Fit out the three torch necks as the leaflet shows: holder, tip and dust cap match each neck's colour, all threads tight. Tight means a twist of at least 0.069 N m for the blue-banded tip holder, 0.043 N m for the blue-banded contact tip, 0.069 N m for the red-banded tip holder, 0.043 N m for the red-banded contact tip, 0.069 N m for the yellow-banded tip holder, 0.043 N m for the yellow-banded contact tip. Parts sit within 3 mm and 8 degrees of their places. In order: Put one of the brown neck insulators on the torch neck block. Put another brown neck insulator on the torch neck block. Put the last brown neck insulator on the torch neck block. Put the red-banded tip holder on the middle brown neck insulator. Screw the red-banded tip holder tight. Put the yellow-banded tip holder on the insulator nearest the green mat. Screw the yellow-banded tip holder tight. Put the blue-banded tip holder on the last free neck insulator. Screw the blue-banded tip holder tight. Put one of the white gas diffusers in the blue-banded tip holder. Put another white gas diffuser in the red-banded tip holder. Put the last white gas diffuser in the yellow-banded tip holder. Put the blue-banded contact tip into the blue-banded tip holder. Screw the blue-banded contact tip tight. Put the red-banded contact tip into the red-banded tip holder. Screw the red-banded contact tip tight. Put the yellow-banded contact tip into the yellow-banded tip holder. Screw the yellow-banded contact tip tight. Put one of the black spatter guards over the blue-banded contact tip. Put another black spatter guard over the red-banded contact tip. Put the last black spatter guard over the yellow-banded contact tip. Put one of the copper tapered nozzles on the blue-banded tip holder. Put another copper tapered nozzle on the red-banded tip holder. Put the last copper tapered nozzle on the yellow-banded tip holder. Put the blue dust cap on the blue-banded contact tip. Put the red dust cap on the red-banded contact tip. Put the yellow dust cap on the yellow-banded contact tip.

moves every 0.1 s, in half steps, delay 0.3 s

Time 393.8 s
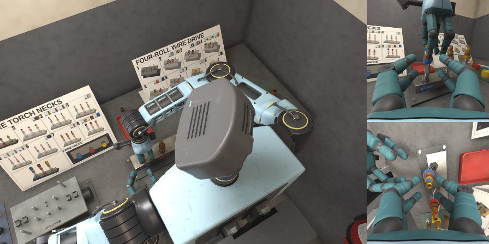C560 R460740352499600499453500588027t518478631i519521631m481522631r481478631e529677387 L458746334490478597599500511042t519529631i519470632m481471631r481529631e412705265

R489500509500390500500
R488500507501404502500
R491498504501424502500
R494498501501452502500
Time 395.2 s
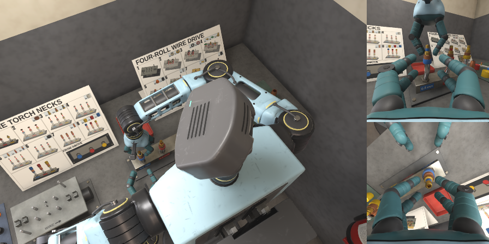C560 R456740356500600500400500502020t518482631i519518631m481518631r481481631e526674385 L458746334490478597599500511042t519529631i519470632m481471631r481529631e412705265

Rt500505500r500504500
Rt500500499m500494500r500504500
Rt500499499m500494499r500504500
Rm500494500r500504500
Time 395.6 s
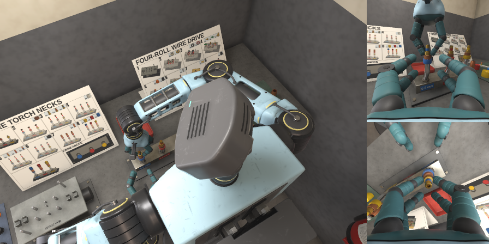C560 R456740356500600500400500502014t518486631i519516632m481513631r481484631e526674386 L458746334490478597599500511042t519529631i519470632m481471631r481529631e412705265

Rm500495500r500504500
Rt500499500r500504500
Rr500504500
Rr500505500
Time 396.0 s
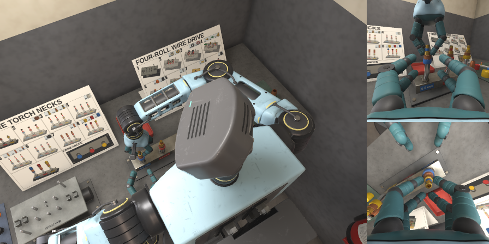C560 R456740356500600500400500502016t518485631i519517632m481507631r481489631e526674385 L458746334490478597599500511042t519529631i519470632m481471631r481529631e412705265

Rt500507498i500487495m500488494r500510495
Rt500514494i500476488m500477486r500521488
Rt500520491i500468482m500469479r500528481
R504498498t500518491
hold
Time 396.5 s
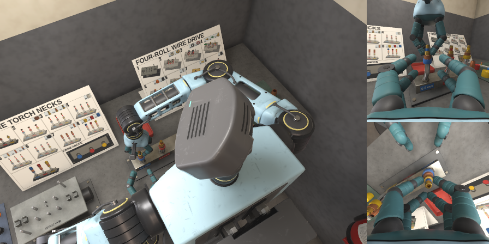C560 R456740356500600500400500502012t518487630i519515631m481504631r481493631e526674385 L458746334490478597599500511042t519529631i519470632m481471631r481529631e412705265

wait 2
R505498498500512500500e503508501
R510498498500536500500
R514498496500560500500
R515496494500574500500
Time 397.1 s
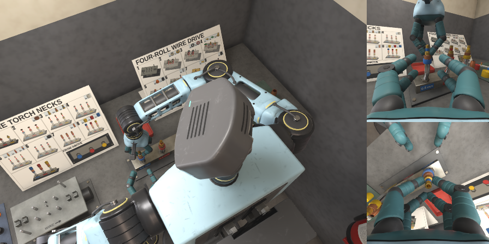C560 R456740356500600500400500502010t518488630i519514631m481503631r481493630e526674385 L458746334490478597599500511042t519529631i519470632m481471631r481529631e412705265

R515496494500578500500
R514498492500580500500
R514498492498580501500
R513498490498580501500
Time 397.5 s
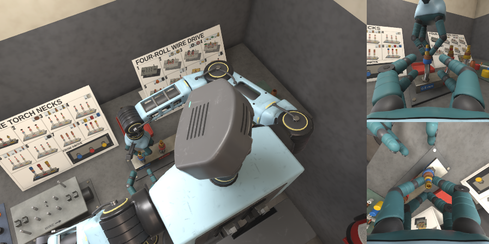C560 R458740355500600500407500538010t518488629i519514631m481503631r481493630e527676386 L458746334490478597599500511042t519529631i519470632m481471631r481529631e411705265

R512498488498580501500
R510498487500580500500
R509498485500580500500
R507498486500580500500
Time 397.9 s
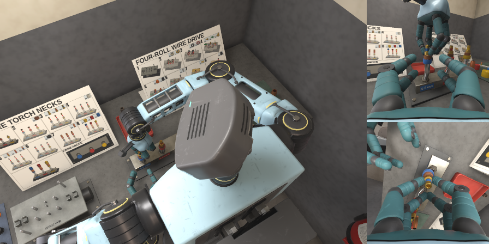C560 R459740354500600499429500570010t518488629i519514631m481503631r481493630e529677387 L458746334490478597599500511042t519529631i519470632m481471631r481529631e411705265

R506498484500580500500e500514496
R504496485500580500500e499516494
R502496484500580500500
R500496485498580501500
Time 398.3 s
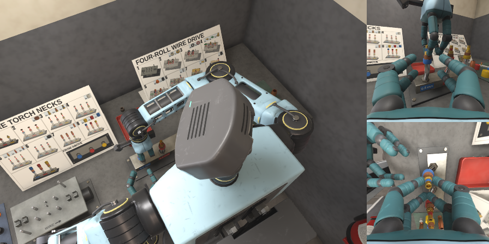C560 R460740352500600500472500596010t518488629i519514631m481503631r481493630e528678387 L458746334490478597599500511042t519529631i519470632m481471631r481529631e411705265

R498496486499580503500
R498496486501580502500
R495496485500580500500
R494496485500580500500
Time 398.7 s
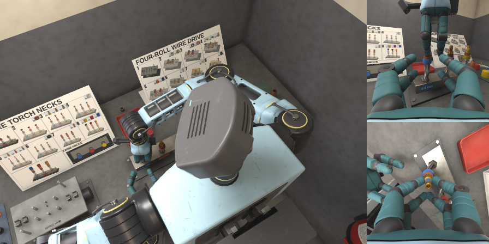C560 R460740350500600500516501599010t518488629i519514631m481503631r481493630e528680385 L458746334490478597599500511042t519529631i519470632m481471631r481529631e412705265

R494496485500580500500
R493496488501580502500
R491498489501580502500
R490498491501580502500
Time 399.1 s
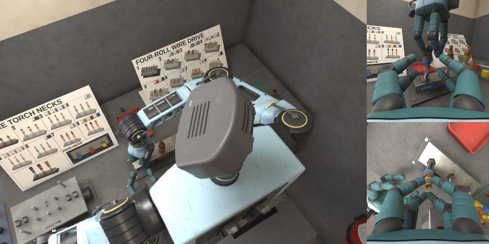C560 R459740348500600500553500585010t518488629i519514631m481503631r481493630e527681384 L458746334490478597599500511042t519529631i519470632m481471631r481529631e412705265

R490496491499580503500
R489496494499580503500
R488496497498580501500
R488496497500578500500
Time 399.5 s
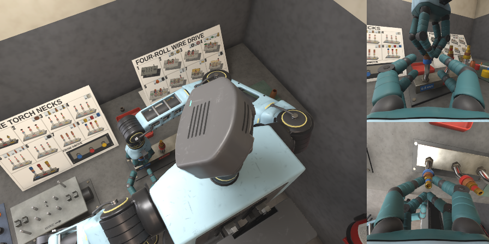C560 R458740347500600500585500553010t518488629i519514631m481503631r481493630e525683382 L458746334490478597599500511042t519529631i519470632m481471631r481529631e412705265

R488496499500578500500
R487498501501580502500e493514488
R488498503501580502500e494516487
R488498503501580502500
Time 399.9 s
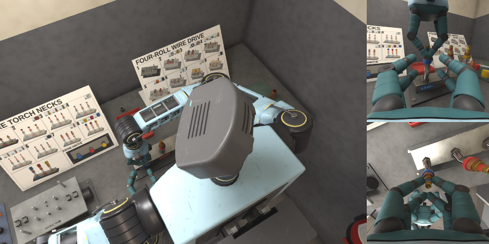C560 R456740346500600500600500506010t518488629i519514631m481503631r481493630e524684381 L458746334490478597599500511042t519529631i519470632m481471631r481529631e412705265

R489496505500580500500
R490498507500580500500
R491498508500580500500
R492498508503580501500
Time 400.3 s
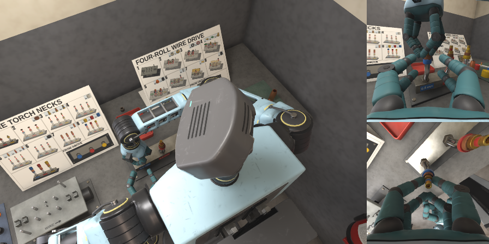C560 R454740347499600500595501468010t518488629i519514631m481503631r481493630e524687379 L458746334490478597599500511042t519529631i519470632m481471631r481529631e412705265

R493496510503580501500
R494496511500580500500
R495496513500580500500
R497498512500580500500
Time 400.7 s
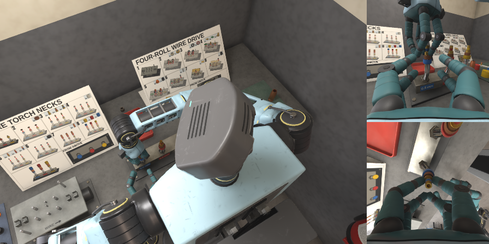C560 R452740348500600500571500430010t518488629i519514631m481503631r481493630e523688378 L458746334490478597599500511042t519529631i519470632m481471631r481529631e412705265

R499498513500580500500
R501498513500580500500
R502498514500580500500
R504496514500580500500
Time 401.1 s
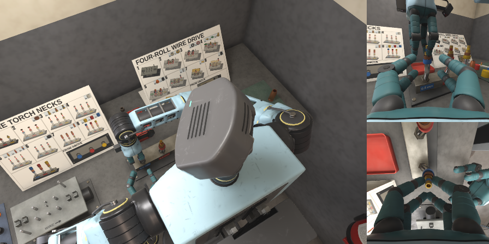C560 R451740350500600500528500404010t518488629i519514631m481503631r481493630e523690377 L458746334490478597599500511042t519529631i519470632m481471631r481529631e412705265

R506496513502580499500
R507496512500580500500e505518496
R507498512500580500500e505520496
R508498509500578500500e507520495
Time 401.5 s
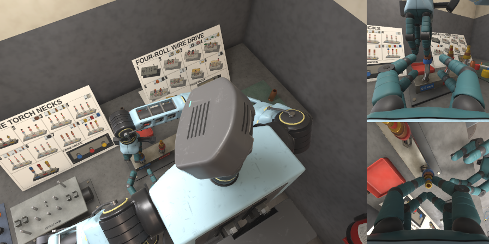C560 R451740352500600500489500401010t518488629i519514631m481503631r481493630e524691377 L458746334490478597599500511042t519529631i519470632m481471631r481529631e412705265

R510498507500566500500
R506498504500542500500
hold
hold
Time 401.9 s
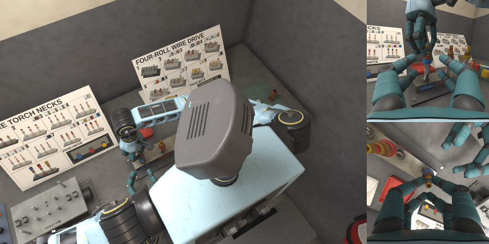C560 R452740354500600500444500417010t518488629i519514631m481503631r481493630e525695376 L458746334490478597599500511042t519529631i519470632m481471631r481529631e412705265

hold
hold
Rt500509496i500483493m500484491r500515492
Rt500501500i500501500m500501500r500501500
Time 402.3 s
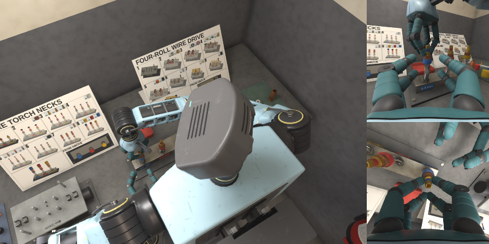C560 R452740354500600500437500422011t518487629i519514631m481503631r481493630e525695376 L458746334490478597599500511042t519529631i519470632m481471631r481529631e412705265

Rt500498500i500502500m500502500r500498500
Rt500496500i500504500m500504500r500496500
Rt500491500i500508500m500513500r500488500
Rt500489501i500508500m500515500
Rt500495501i500503500m500513500r500490500
Rt500500501r500495500
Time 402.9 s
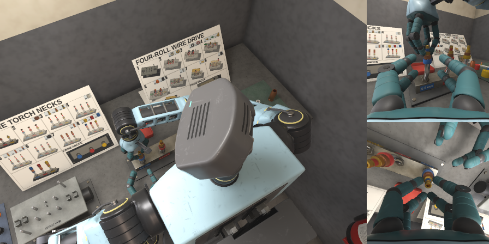C560 R452740354500600500437500422023t518481630i519520631m481511631r481486631e525695376 L458746334490478597599500511042t519529631i519470632m481471631r481529631e412705265

hold
hold
Rm500501500
hold
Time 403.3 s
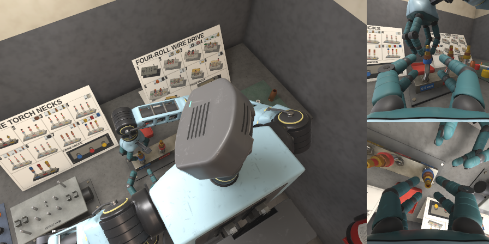C560 R452740354500600500437500422027t518479631i519522631m481521631r481479631e525695376 L458746334490478597599500511042t519529631i519470632m481471631r481529631e412705265

hold
R501498497500484500500
R500498496500462500500
R497498493500434500500
R496498486500410500500
R497498484501396502500
R499498483501390502500
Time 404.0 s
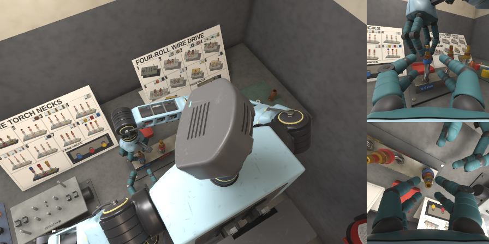C560 R452740354500600500450500413027t518479631i519522631m481521631r481479631e525694376 L458746334490478597599500511042t519529631i519470632m481471631r481529631e412705265

R501498482501388502500
R505498481500388500500
R507498482502388499500
R510498483500388500500
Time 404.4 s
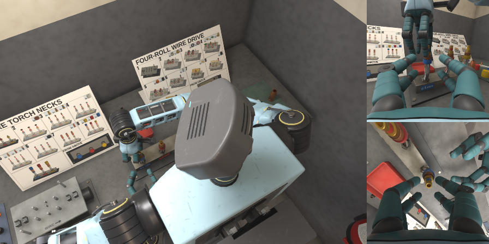C560 R451740351500600500507500400027t518479631i519522631m481521631r481479631e523691377 L458746334490478597599500511042t519529631i519470632m481471631r481529631e412705265

R512498484500386500500
R513498485500386500500
R516498486500388500500e503492507
R517498490500388500500
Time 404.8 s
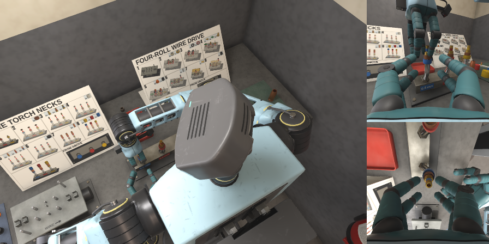C560 R452739348500600500571500429027t518479631i519522631m481521631r481479631e523688378 L458746334490478597599500511042t519529631i519470632m481471631r481529631e412705265

R520500491500388500500
R522500495500386500500
R523498497501386502500
R522498499500388500500
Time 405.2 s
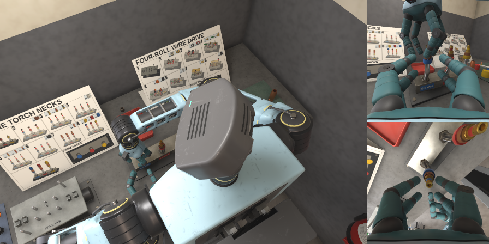C560 R454740346500600500599500484027t518479631i519522631m481521631r481479631e524686379 L458746334490478597599500511042t519529631i519470632m481471631r481529631e412705265

R521498502500388500500
R518498505500390500500
R517498508500404500500
R514498507500424500500
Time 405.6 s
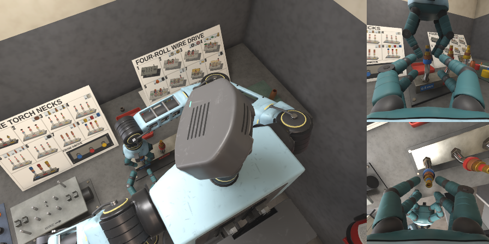C560 R457739346499600500589501545027t518479631i519522631m481521631r481479631e525683382 L458746334490478597599500511042t519529631i519470632m481471631r481529631e412705265

R511498504500454500500
R507498501500476500500
hold
hold
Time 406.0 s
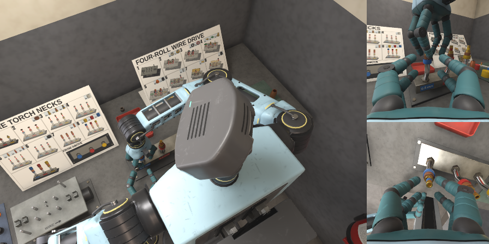C560 R459739347499600500565501576027t518479631i519522631m481521631r481479631e527681384 L458746334490478597599500511042t519529631i519470632m481471631r481529631e412705265

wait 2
Rt500505500i500495500m500495500r500504500
hold
Rt500505500m500495500r500504500
Rt500505500i500495500m500495500r500504500
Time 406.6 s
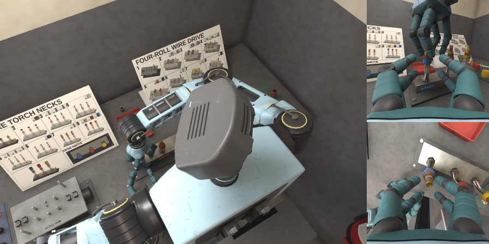C560 R459739347499600500562501578025t518479631i519521631m481521631r481479631e527681384 L458746334490478597599500511042t519529631i519470632m481471631r481529631e412705265

Rt500505500i500501500m500495500r500504500
Rt500505500i500501500m500495500r500504500
Rt500505500i500501500m500495500r500504500
Rt501500500m500495500r500504500
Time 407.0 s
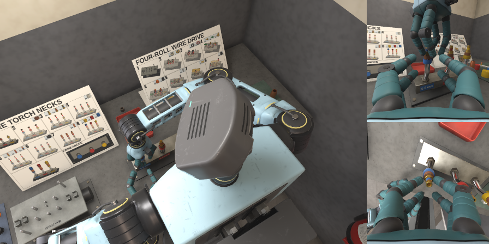C560 R459739347499600500562501578015t518487631i519518631m481514631r481485631e527681384 L458746334490478597599500511042t519529631i519470632m481471631r481529631e412705265

Rt500499500m500495500r500504500
Rm500495500r500504501
Rm500495500r500504501
Rr500505500
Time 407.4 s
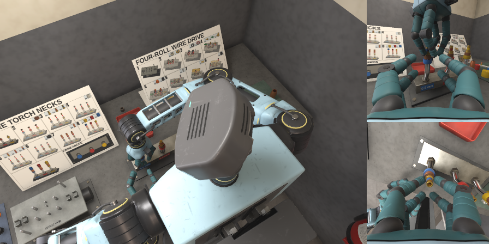C560 R459739347499600500562501578015t519487632i519519631m481509631r481489631e527681384 L458746334490478597599500511042t519529631i519470632m481471631r481529631e412705265

Rt500502499i500498499m500499499r500502499
Rt500512495i500482493m500484491r500516491
Rt500522489i500467483m500470480r500530480
Rt500527483i500460474m500463470r500537470
Rt500526484i500461475r500536472
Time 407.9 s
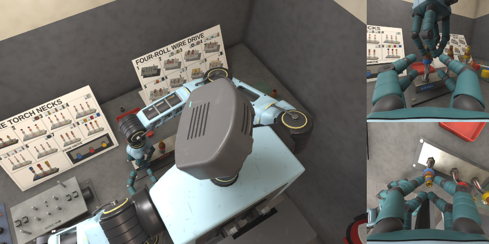C560 R459739347499600500562501578014t518487631i519518631m481506631r481492631e527681384 L458746334490478597599500511042t519529631i519470632m481471631r481529631e412705265

Ri500462475m500465472
R502500499500504500500t500525486
R502502499500500500500t500518490m500466473r500535473
R502504499500502500500t500519489i500469480
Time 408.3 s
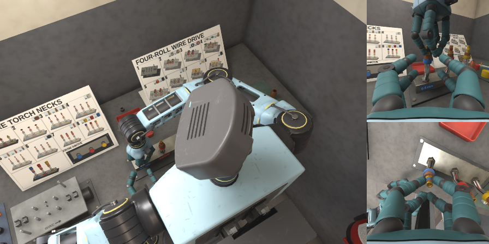C560 R459739347499600500562501578003t518495627i519514630m481503630r481494630e527681384 L458746334490478597599500511042t519529631i519470632m481471631r481529631e412705265

Rt500520488i500469479m500465472r500536472
hold
hold
hold
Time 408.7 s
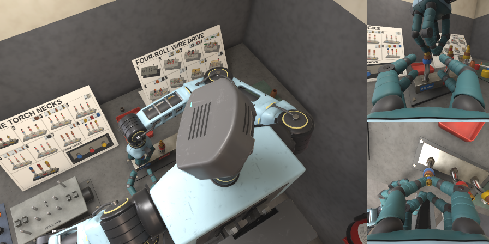C560 R459738347498600500563501577000t518495628i519510628m481503630r481494630e527681384 L458746334490478597599500511042t519529631i519470632m481471631r481529631e412705265

R502500499500500500500
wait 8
Rt500518490i500471481m500468475r500533475
Rt500506496i500484492m500484488r500518488
Rt500491502i500503501m500507499r500495499
Rt500484503i500511503m500518501r500485501
Rt501482504i500514504
Ri500515504
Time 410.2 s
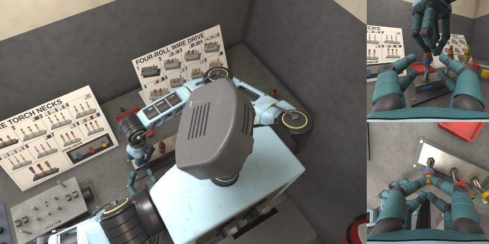C560 R459738348498600500563501577001t518492628i519510628m481506629r481492629e527681384 L458746334490478597599500511042t519529631i519470632m481471631r481529631e412705265

Rt500496501i500512502
R504498500i500503500
R504500500t500502500i500498499
R503506501500502500500r500499500
